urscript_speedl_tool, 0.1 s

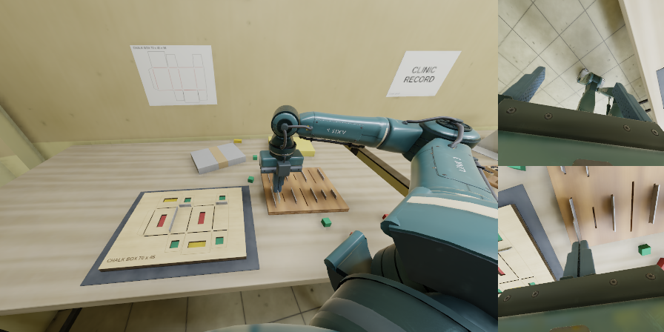R 87 342 382, 1 100 0, 100 -1 6, 1. L -492 300 -23, 0 100 0, 62 0 78, 110. Base. Head -34 35. Camera 427, 0 57 82, 100 0 0

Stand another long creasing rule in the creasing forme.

speedl(in_tool([-0.059, -0.248, 0.000, 0.00, 0.00, 0.00]), a=5) # right
rq_move(255) # right
speedl(in_tool([0.000, 0.000, 0.000, 0.00, 0.00, 0.00]), a=5) # left
rq_move(0) # left
set_base([0.000, 0.000, 0.00])
set_head([0.00, 0.00])
